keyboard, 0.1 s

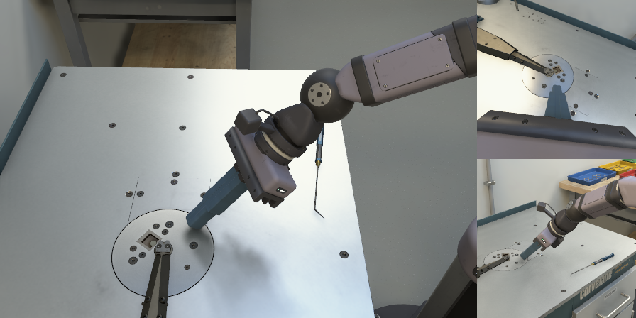R -64 595 422, -66 73 -20, -32 -2 95, 0. Camera 612, 0 74 68, 100 0 0

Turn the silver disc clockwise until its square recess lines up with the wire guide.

> d2 s4
